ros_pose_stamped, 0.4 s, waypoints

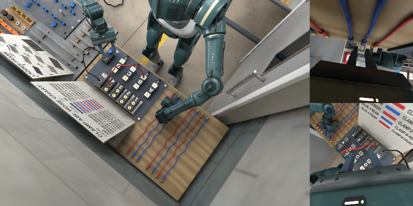R 446 -71 288, 36 50 -79, 82 -58 1, 43. L 350 310 37, -79 0 -62, 0 -100 -1, 22. Base. Camera 640 366 1208, -15 -12 -98, -62 79 0
right_pose: {position: {x: 0.4458, y: -0.0709, z: 0.2884}, orientation: {x: -0.839, y: -0.437, z: -0.290, w: 0.146}}
right_gripper: {position: 0.0432}
left_pose: {position: {x: 0.3500, y: 0.3101, z: 0.0372}, orientation: {x: -0.899, y: -0.002, z: 0.438, w: 0.002}}
left_gripper: {position: 0.0221}
base: {forward: 0.0000, left: 0.0000, turn_left: 0.000}

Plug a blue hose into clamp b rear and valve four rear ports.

right_pose: {position: {x: 0.4453, y: -0.0706, z: 0.2892}, orientation: {x: -0.839, y: -0.437, z: -0.290, w: 0.147}}
left_pose: {position: {x: 0.3482, y: 0.3090, z: 0.0149}, orientation: {x: -0.899, y: 0.000, z: 0.439, w: 0.000}}
base: {forward: -0.0001, left: 0.0000, turn_left: 0.000}
